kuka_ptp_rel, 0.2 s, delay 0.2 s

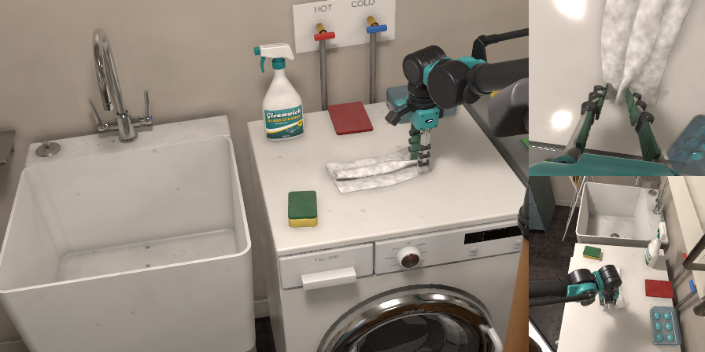R joints -68 30 118 -1 88 109, 468 591 885, 3 3 -100, 65 76 4, 36. Camera -796 -5 1854, 61 53 -59, 60 -79 -9

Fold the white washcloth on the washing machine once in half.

PTP_REL {A1 -0.99, A2 -3.34, A3 1.23, A4 -0.04, A5 0.02, A6 1.00}
